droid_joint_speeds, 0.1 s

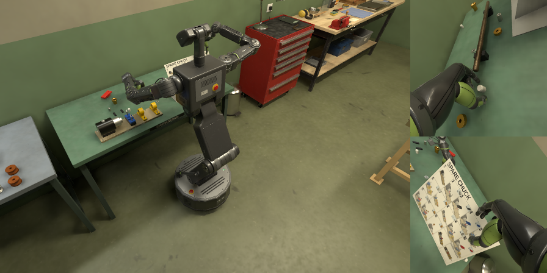R joints 104 85 -81 120 98 -72 7, 404 -320 1153, 1 0 -100, 87 50 1, 56, tips 15 11 125, 24 82 126, 7 82 125, -10 40 66, -22 39 59. L joints 57 22 -50 50 78 -62 -49, 622 146 860, -1 -1 -100, -50 86 -1, 23, tips 16 -21 124, 15 -74 125, 6 -43 74, -10 -40 66, -22 -39 60. Torso joints 474. Base. Camera -975 762 1980, 55 -44 -71, -63 -78 0

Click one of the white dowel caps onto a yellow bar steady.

[0.00, 0.00, 0.00, 0.00, 0.00, 0.00, 0.00, 0.41, 0.000, 0.000, 0.000, 0.000, 0.000, 0.000, 0.000, 0.000, 0.000, 0.000, 0.000, 0.000, 0.000, 0.000, 0.000, 0.00, 0.00, 0.00, -0.01, 0.00, 0.00, 0.00, 0.84, 0.000, 0.000, 0.000, 0.000, 0.000, 0.000, 0.000, 0.000, 0.000, 0.000, 0.000, 0.000, 0.000, 0.000, 0.000, 0.000, 0.000, 0.000, 0.00]
